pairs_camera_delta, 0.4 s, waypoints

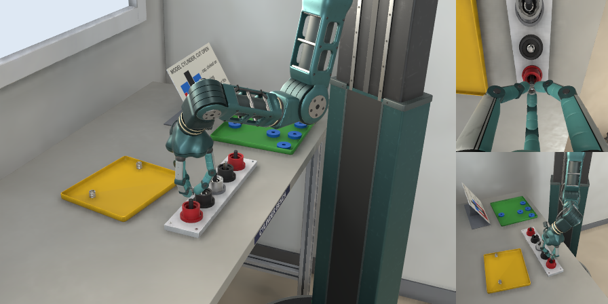R -82 79 1339, -1 90 44, 58 37 -73, 10, tips 0 -13 152, 12 7 152, -11 6 152. Base. Camera 1576, 1 -90 -45

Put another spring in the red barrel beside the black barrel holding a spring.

position x=-1 y=+14 z=+7 rotation rx=-0.1 ry=+0.2 rz=+0.1 grip=-10 thumb thumb_x=+0 thumb_y=+8 thumb_z=-4 index index_x=-10 index_y=-5 index_z=-5 middle middle_x=+10 middle_y=-5 middle_z=-6 | base forward=+0 left=+0 turn_left=+0.0
